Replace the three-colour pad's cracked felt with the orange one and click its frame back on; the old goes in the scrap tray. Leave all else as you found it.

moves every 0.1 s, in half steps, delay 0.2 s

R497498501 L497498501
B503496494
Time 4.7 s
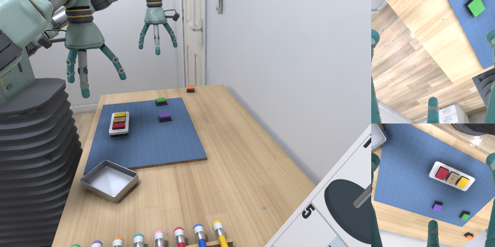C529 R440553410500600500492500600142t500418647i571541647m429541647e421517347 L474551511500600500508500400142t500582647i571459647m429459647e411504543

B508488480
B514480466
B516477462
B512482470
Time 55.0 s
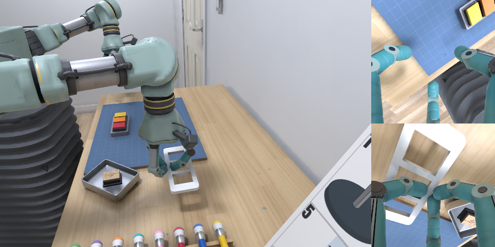C529 R486587363501600499401501483006t500483633i507505632m494505633e422528332 L438571479509594467515466407065t500540647i535480646m465480647e407525564

R409490629
R407490630497500501500
R407490630
R407492628497500501500
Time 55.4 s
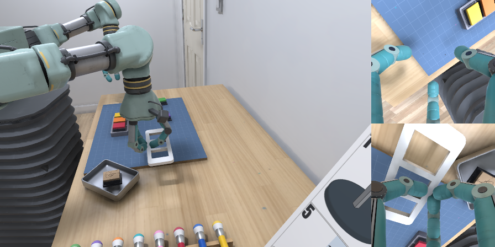C529 R472585383501600497401501484006t500483633i507505632m494505633e423526335 L438571479509594467515466407065t500540647i535480646m465480647e407525564

R407492628
R408492626
R411494625
R413498619498500499500
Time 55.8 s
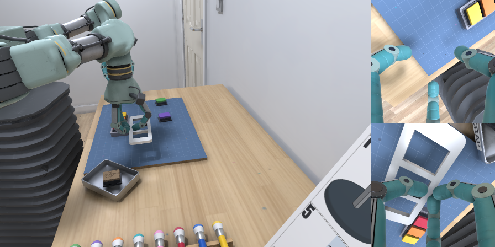C529 R458584404501600496401500484006t500483633i507505632m494505633e428526344 L438571479509594467515466407065t500540647i535480646m465480647e407525564

R421508607
R431516594
R444522574
R459520554
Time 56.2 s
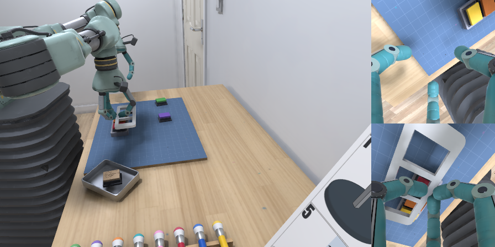C529 R445585422501600495401500484006t500483633i507505632m494505633e434527358 L438571480509594467515466407065t500540647i535480646m465480647e407525564

R473514532
R485506515
hold
hold
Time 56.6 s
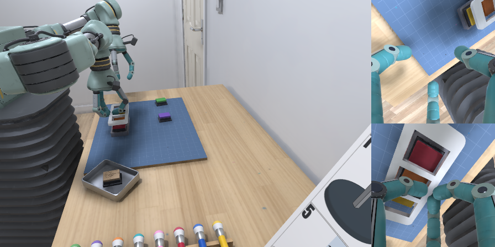C529 R438588431501600495401500484006t500483633i507505632m494505633e437529364 L438571480509594467515466407065t500540647i535480646m465480647e407525564

R498498499
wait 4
R499498497
hold
hold
R498510495t500506496i494496495m506495494
R498520495499500502500t500508495i491494493m509494492
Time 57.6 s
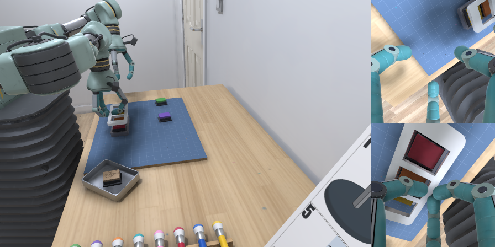C529 R438588432501600495401500484006t500483633i507505632m494505633e437530364 L438571480509594467515466407065t500540647i535480646m465480647e407525564

R498526495t500508495
R499522497t500509495m510493492
R498514499
Ri492494493m509493492
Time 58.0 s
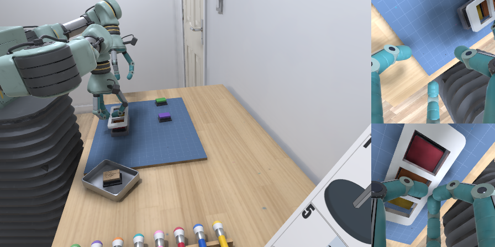C529 R438591431500600494401499484005t500484632i506505632m494505632e437532364 L438571480509594467515466407065t500540647i535480646m465480647e407525564

Rt500505497i496497496m504496495
Rt500499499i505502499m495501499
Rt500495500i511505500m488505500
Rt500495501i512505502m488505501
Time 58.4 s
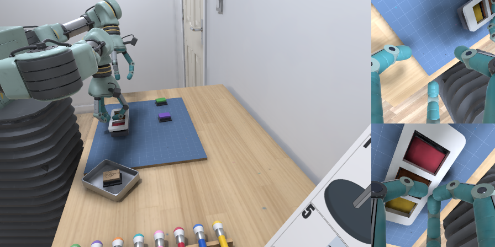C529 R438593431500600494401499484005t500484632i506505632m494505632e437533364 L438571480509594467515466407065t500540647i535480646m465480647e407525564

Rt500496501i509504502m491505501
Ri504502501
Rm499501500
R497496497
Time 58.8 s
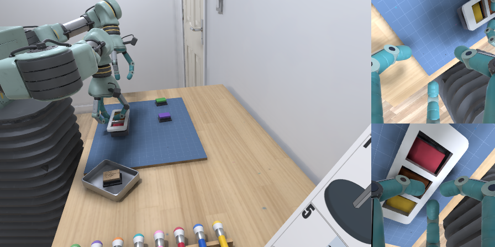C529 R438593431500600494401499484025t500479633i517510633m482510632e437533364 L438571480509594467515466407065t500540647i535480646m465480647e407525564

R499482497t500501500e500500500
R501466498e498486499
R509450495503500499500e495476491
R518442495506500501500
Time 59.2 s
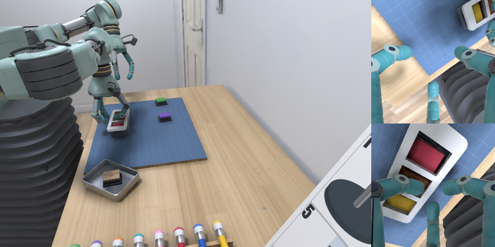C529 R438591431500600494401499484026t500479633i518510633m482511632e437532364 L438571480509594467515466407065t500540647i535480646m465480647e407525564

R522444494509500500500
R522454494509498500500
R515468496506498501500
hold
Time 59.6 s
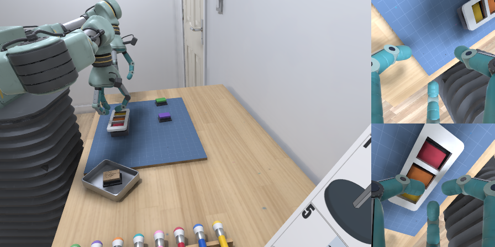C529 R442583431500600498401500484026t500479633i518510633m482511632e436528362 L438571480509594467515466407065t500540647i535480646m465480647e407525564

R501492498502500501500
hold
hold
hold
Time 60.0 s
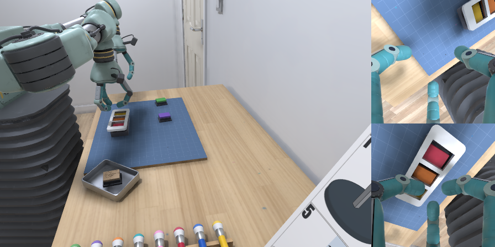C529 R443581431500600500401500483026t500479633i518510633m482511632e435527361 L438571480509594467515466407065t500540647i535480646m465480647e407525564

Rt500497502i502501502m498501502
Rt500485510i513508511m487508511
Rt500464516i532519517m468519517
Rt500450512i545526512m455526512
Rt500456503i540523503m460523503
Rt500473497
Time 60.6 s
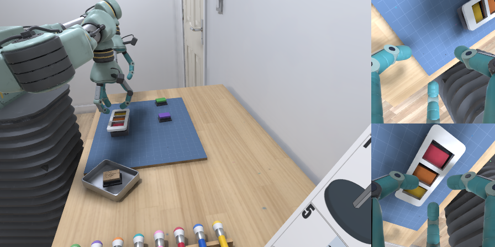C529 R443581431500600500401500483074t500455647i538522648m462523647e435527361 L438571480509594467515466407065t500540647i535480646m465480647e407525564

hold
Rt500496499
hold
R498506499500502500500t500512501i493496500m507496500
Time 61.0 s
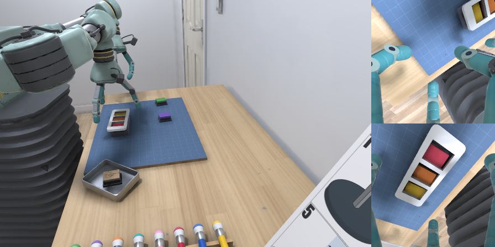C529 R443581431500600500401500483142t500419646i570541647m430541647e435527361 L438571480509594467515466407065t500540647i535480646m465480647e407525564

R497520503500506500500t500514500i490494500m510494500
R496534505500508500500i491495499m509494499
R495542507500508500500t500506499i492495499m509495499
R496542505501506498500t500505500i491495500m509494500
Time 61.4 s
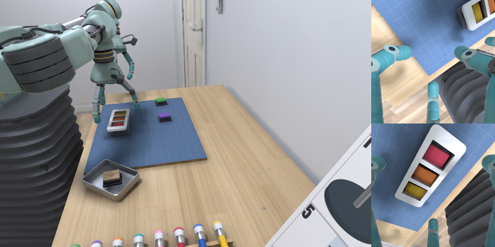C529 R443583431500600500401500485127t500430647i562536648m438536647e436529362 L438571480509594467515466407065t500540647i535480646m465480647e407525564

R495540502t500505500i491494500m509495500
R496530500t500506500i496498500m505497500
Rt500507500i497498500m503498500
Rt500498500i497498500m504498500
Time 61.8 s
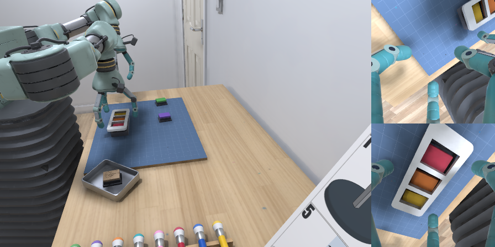C529 R442590432500600500401500488107t500437647i552530647m448530647e437533362 L438571480509594467515466407065t500540647i535480646m465480647e407525564

Rt500502501i490494500m511494500
R499500497t500503500i495497500m506497500
Rt500512500i490494500m510494500
Rt500511499i491495500m504497500
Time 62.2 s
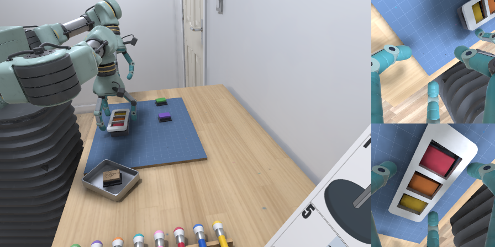C529 R442591432500600500401500488095t500440647i546527647m455526647e437534362 L438571480509594467515466407065t500540647i535480646m465480647e407525564

Rt500509500m504497500
Rt500507500m504498500
Rt500502500i497498499
Rt500506499i491494498m510494498
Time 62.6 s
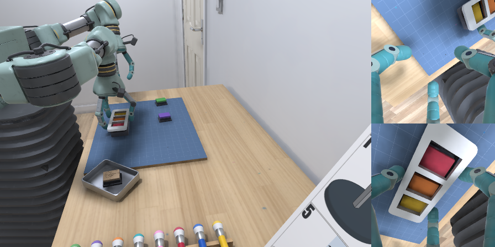C529 R442591432500600500401500488077t500451647i538523647m460523647e437534362 L438571480509594467515466407065t500540647i535480646m465480647e407525564

Rt500511498i485490496m515490497
R496490498t500513498i485489496m514491497
R499478497t500517497i485488496m511491497
R502468494500496500500t500518497i489486496m506493498
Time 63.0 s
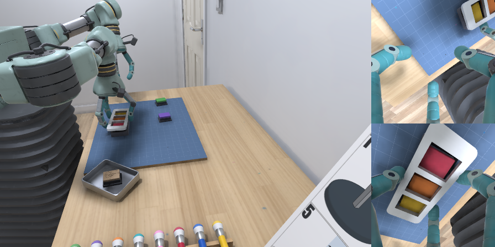C529 R442591432500600500401500488066t500451647i532522646m470519645e437534362 L438571480509594467515466407065t500540647i535480646m465480647e407525564

R508464491500492500500t500516497i493487497m504491498
R511470490500490500500i495486498m503491499
hold
R502488494t500515498i496486498m501491499
